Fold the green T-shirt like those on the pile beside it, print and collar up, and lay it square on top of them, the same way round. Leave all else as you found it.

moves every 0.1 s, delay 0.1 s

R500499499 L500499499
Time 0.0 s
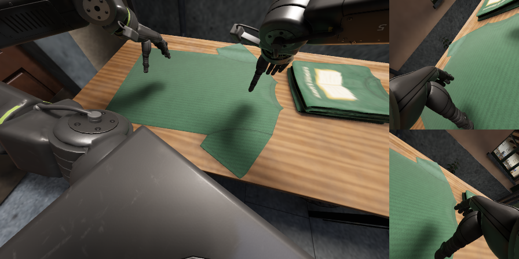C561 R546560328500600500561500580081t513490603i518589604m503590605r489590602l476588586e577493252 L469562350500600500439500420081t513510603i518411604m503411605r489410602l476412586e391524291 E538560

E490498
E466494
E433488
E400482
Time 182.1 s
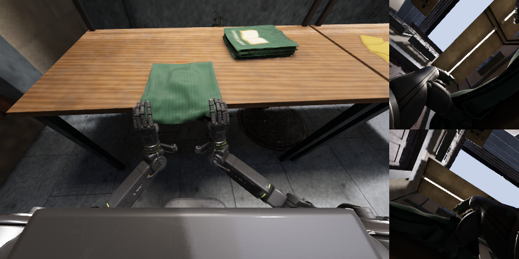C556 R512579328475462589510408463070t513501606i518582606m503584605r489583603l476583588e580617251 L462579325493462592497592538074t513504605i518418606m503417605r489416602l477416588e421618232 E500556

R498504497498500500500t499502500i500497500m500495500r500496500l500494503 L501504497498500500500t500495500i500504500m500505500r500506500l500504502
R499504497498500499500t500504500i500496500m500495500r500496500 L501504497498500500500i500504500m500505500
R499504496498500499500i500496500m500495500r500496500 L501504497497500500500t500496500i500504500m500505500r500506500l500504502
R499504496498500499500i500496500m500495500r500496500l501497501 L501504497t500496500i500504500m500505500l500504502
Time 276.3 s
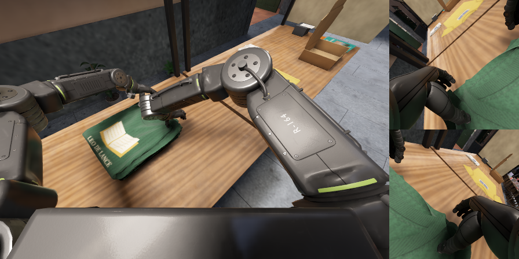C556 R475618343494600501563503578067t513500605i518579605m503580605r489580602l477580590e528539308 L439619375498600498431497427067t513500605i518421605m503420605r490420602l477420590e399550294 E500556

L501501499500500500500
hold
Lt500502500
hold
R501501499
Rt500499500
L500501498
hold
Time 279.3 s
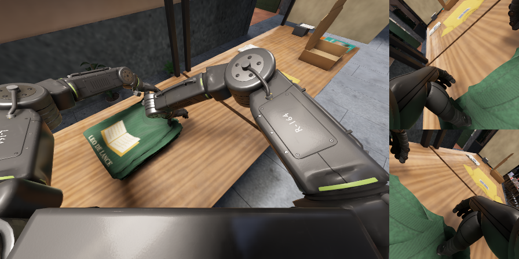C556 R478619346494600501563503578069t513497604i518579605m503580605r489580602l477580590e530539310 L444620379497600497431496427070t512503604i518421605m503420605r490420602l477420590e405551299 E500556

R502501501
Lt500489501
hold
Rt500508500 Lt500489501
Lt501489501
hold
Lt501489501
hold
hold
Rt500506501 Lt501489501
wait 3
Rt500506501
hold
Lt502490501
hold
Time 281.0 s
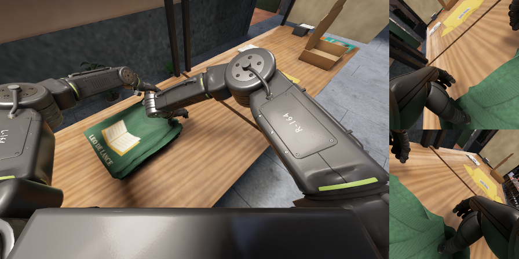C556 R478619346494600501563503578067t512500605i518579605m503580605r489580602l477580590e530539310 L444619380497600497431496427067t513501605i518421605m503420605r490420602l477420590e405551299 E500556

Rt500505501
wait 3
R502503500 L502503500
Rt501505500
hold
R502503501 L503504500t501490500
R503503502 L503504501
R504503503t500505500 L504504502
R504504504 L505504503
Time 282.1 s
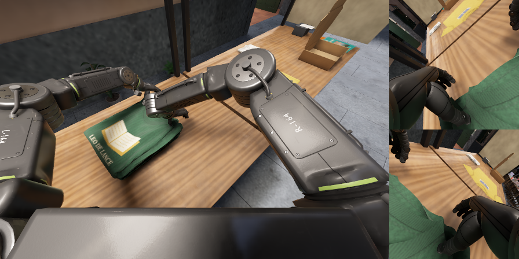C556 R478619346494600501563503578068t513499604i518579605m503580605r489580602l477580590e531540310 L444620380497600497431496427068t512501604i518421605m503420605r490420602l477420590e406552300 E500556

R505504504 L506504503
R506503505 L506504504
R506503505 L506504504t502489501
R507504505t500508501 L506504504
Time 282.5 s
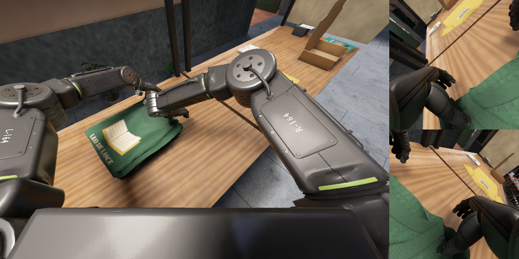C556 R479620347494600501563503578070t513497604i518579605m503580605r489580602l477580590e531540311 L445620381497600497431495427069t512502604i518421605m503420605r490420602l477420590e407552301 E500556

R506504505 L506504504t502488501
R506504505t500509501 L506504504
R506504505 L506504504t501486502
R507504505t500511502 L507504504
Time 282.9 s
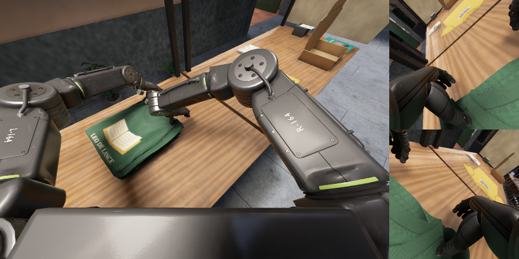C556 R480620348494600500563504578071t513496604i518579605m503580605r489580602l477580590e532540311 L446620382496600497431495427070t513503604i518421605m503420605r490420602l477420590e409553302 E500556

Rt500512502 Lt501484502
Rt500514502
Rt499516502 Lt502481502
Rt499517502 L503503501t502480501
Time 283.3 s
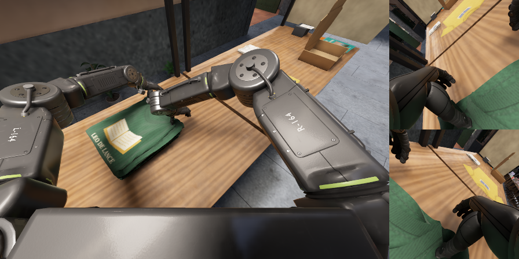C556 R480620349493600500563504578073t513494604i518579605m503580605r489580602l477580590e533540311 L447620383496600497431495427072t512505604i518421605m503420605r490420602l477420590e410553302 E500556

Rt499518501 Lt502480501
Rt499519501 Lt502479501
Rt499519501
Rt499518501 Lt502481500
Rt499518501
hold
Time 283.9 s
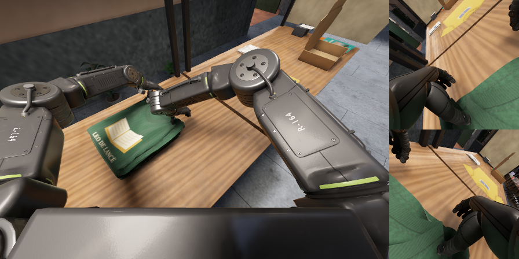C556 R480620349493600500563504578069t513498604i518579605m503580605r489580602l477580590e533540311 L447620383496600497431495427067t513500604i518421605m503420605r490420602l477420590e410553303 E500556

hold
Rt499518500 Lt502483501
R503501502 L502501501
R502498501e500502500 L502498500
R502495501e503501500 L501495500t502484501
R501491500 L501491499t502487500
R501486499t500508501 L501486498t501491500
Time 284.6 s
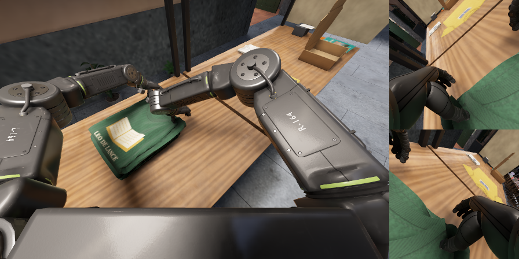C556 R480619349494600500563504578060t512507605i518579605m503580605r489580602l477580590e533540311 L447619383497600497431495427061t513494605i518421605m503420605r490420602l477420590e409552302 E500556

R501482498t500504500i500499500m500498500r500498500l500499500e500488499 L501481497t500499500i500499500m500499500r500499500l499498499
R501481497t500492501i500503500m500502500r500502500l500503499e500487499 L500480497t499510500i500498500m500498500r500498500l499497499
R501484497501499500500t501491500i500497500m500496500r500497500l500499501e500488499 L500482497501499499500t499509499i500504500m500504500r500504500l500502501
R502486498t501484500i500502500m500503500r500503500l500504498e501490499 L499485497501498499500t499514499i500499500m500499500r500499500l500498499
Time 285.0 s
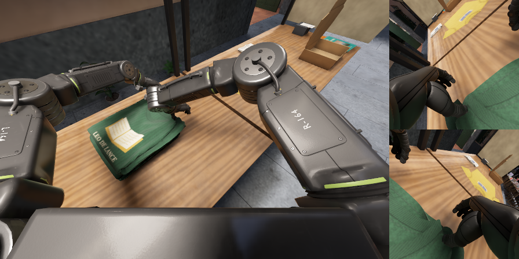C556 R480614348495600501563503578053t512514605i518579605m503579605r489579602l477578591e534537310 L447614382497600497431496427056t514488606i518420605m503420605r490420602l477420590e407549300 E500556

R502487499501498500500t501490499i499500500m501500500r500501500l500502499e502490499 L499486497501498498500
R503486499501498499500t500487499i500507500m500507500r500507500l500506497e503491499 L497484495501497498500t499512499i500493500m500492500r500492500l500494497
R504485498501497499500t500495499i500503500m500503500r500503500l500502499e504489499 L496483494502497498500t500503500i500498500m500498500r500498500l500497499
R506484497501497499500t500492499i500505500m500507500r500507500l500505497e506488499 L493482492502497499500t500506499i500495500m500495500r500494500l499494497
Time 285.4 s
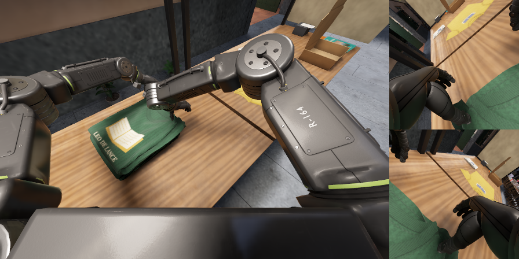C556 R481610348495600502562502579070t513499605i517581605m503581606r489582602l477582589e535533309 L446610381499600498433498426071t513502605i518418605m503418605r490418602l477420590e405547298 E500556

R507484496501497499500t500497500m500503500r500503500l500502499e507485498 L492481491502497499500t500502500i500498500m500498500r500498500l499497498
R509483497501497499500t500495499i500505499m500506500r500505500l499504498 L489480489502497498500t500506499i500495499m500494500r500494500l499495497
R510483496501497499500 L488479488502496498500i500497499
R512482496501496499500 L486478487502496498500l500499500
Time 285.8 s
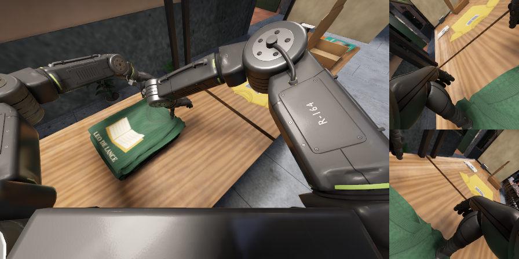C556 R482605348496600503559500581081t513492604i517587605m503587606r489588603l477586587e537529309 L444605379500600501435501424081t513508604i518414605m503414606r489413602l476415587e400544295 E500556

R513482496502496499500 L484478486502496498500
R515482496502495498500 L481477484502494498500l501500500
R517483495503493497500 L478477482502492498500
R521482495503491496500e517476494 L471476478502490498500l500499499e476487472
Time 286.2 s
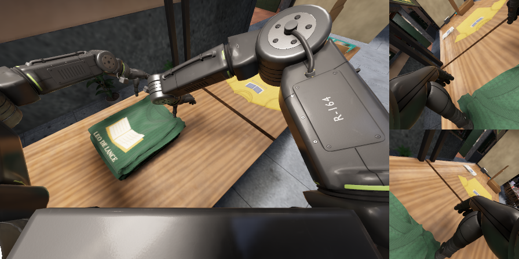C556 R486600347497600505556498583081t512490603i518589604m503590606r489590602l476587586e541524309 L439598376503600503439504421081t513510603i518411604m503411605r489410602l476413586e394541289 E500556

R526482495503490496500e517468490 L465476474501489499500
R532481494503489496500e519463486 L458475470501489499500
R536482494503489496500e525466486 L453476467501488499500
R539484493504489495500 L450477465501488499500
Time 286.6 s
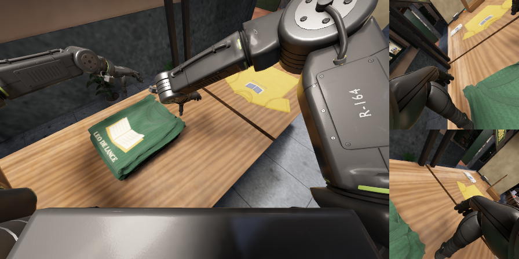C556 R493595346500600508547493588081t512490603i518589604m503590606r489590602l476587586e547515306 L429591369504600506448507415081t513511603i518411604m503410605r489410602l477415587e386537279 E500556

R541486493504489495500 L449479464501488499500
R541489493504489496500 L450482464501488499500
R540491493504489496500 L451485465501487499500
R538493493504490497500e534488488 L453487466502487499500
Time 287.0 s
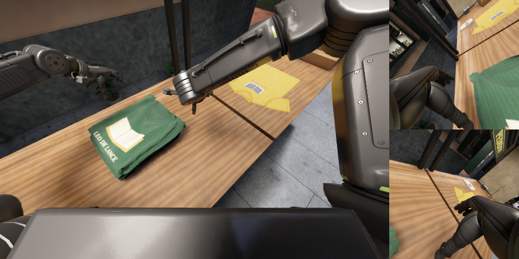C556 R505590345503599513535487593081t512490603i518589604m503590606r489590602l476587586e557507303 L413584358504600508460509409081t513511603i518411604m503410605r489410602l477415587e377538264 E500556

R536495492504490497500 L455489466501487499500
R535496492504491498500 L457490467501487500500
R534498491504491499500 L459491468501487500500
R533498491504492499500 L461492469501488500500
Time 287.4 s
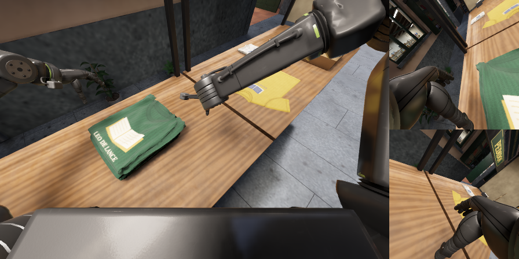C556 R516588343504598518524482595081t512490603i518589604m503590606r489590602l476587586e568504299 L399581348504599511473511404081t513511603i518411604m503410605r489410602l477415587e373542249 E500556

R532499491503492499500 L463494470501488500500
R530498491503492499500 L465494472501489500500
R528499491503493499500 L467496473501489500500
R526499492503493499500e538511488 L470496475501490500500
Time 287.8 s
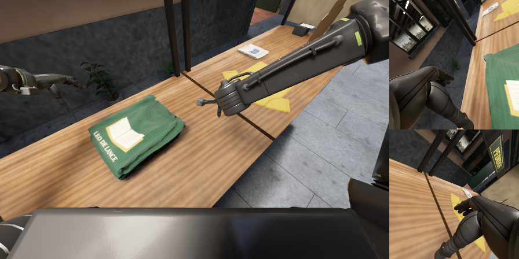C556 R526588341504598522516478596081t512490603i518589604m503590606r489590602l476587586e579503295 L387579339503599513485513402081t513511603i518411604m503410605r489410602l477415587e371547238 E500556

R525499493503494499500e540518489 L473497476501491500500
R523499494503495500500e539520488 L476498479501492500500e502513480
R521500494503496500500e534518488 L479498481501493500500
R515500495502497500500e522512491 L486499487
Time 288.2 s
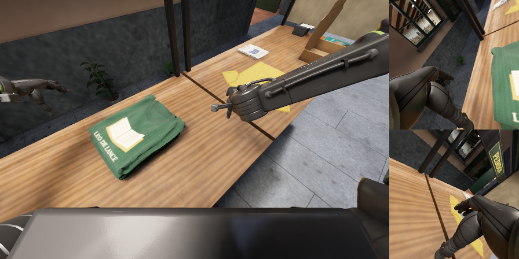C556 R533587339503597525509475596081t512490603i518589604m503590606r489590602l476587586e591507291 L378578332502599514495514401081t513511603i518411604m503410605r489410602l477415587e372551230 E500556

Re512507495 L492499492
hold
hold
hold
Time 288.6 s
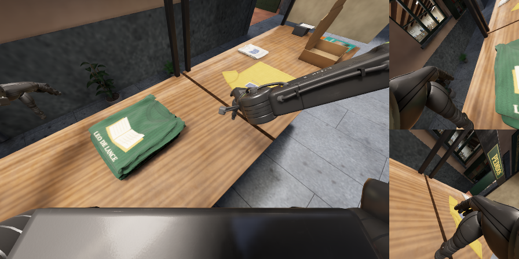C556 R537587339502596527506473596081t512490603i518589604m503590606r489590602l476587586e597510289 L374578329502599515499515401081t513511603i518411604m503410605r489410602l477415587e372553227 E500556

hold
hold
hold
hold
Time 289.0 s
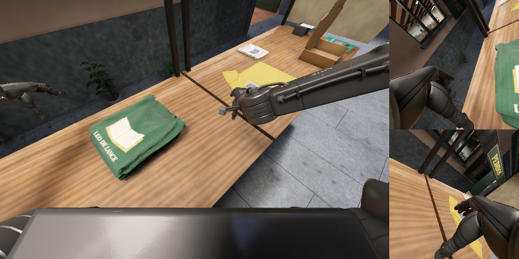C556 R537588338502596527506473596081t512490603i518589604m503590606r489590602l476587586e597510289 L374578329501599515499515401081t513511603i518411604m503410605r489410602l477415587e372553227 E500556

hold
hold
hold
hold
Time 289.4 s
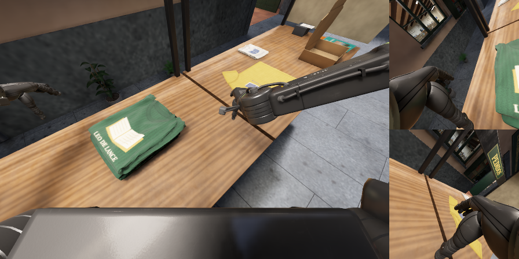C556 R537587338502596527506473596081t512490603i518589604m503590606r489590602l476587586e597510289 L374578329501599515499515401081t513511603i518411604m503410605r489410602l477415587e372553227 E500556

done
